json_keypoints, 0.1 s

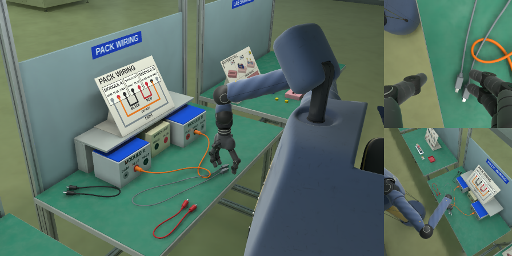R 494 -611 62, -7 -1 -100, 94 -34 -6, 80, tips 0 -52 177, 15 50 178, -15 50 178. Base. Camera -50 917 1124, 38 -80 -47, -90 -43 1
{"arm": {"points": [502.2, -609.6, 181.7, 447.2, -594.4, 64.9, 541.1, -628.3, 59.0], "thumb": [0.0, -52.5, 176.8], "index": [15.2, 49.8, 177.7], "middle": [-15.2, 50.2, 177.9]}, "base": [0.0, 0.0, 0.000]}

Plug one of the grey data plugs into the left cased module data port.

{"arm": {"points": [495.3, -616.7, 163.6, 435.5, -601.2, 49.1, 532.3, -626.6, 39.2], "thumb": [0.0, -52.8, 176.7], "index": [15.2, 50.1, 177.7], "middle": [-15.2, 50.3, 178.0]}}
